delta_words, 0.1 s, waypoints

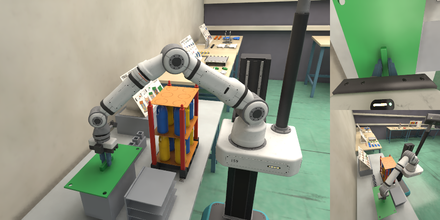R -283 657 862, 0 100 0, 95 0 -32, 15. Base. Camera 868, -2 43 90, 100 5 0

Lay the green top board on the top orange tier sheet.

R right 7 up 50 near 1 tipnear 1 close 15 B500500501
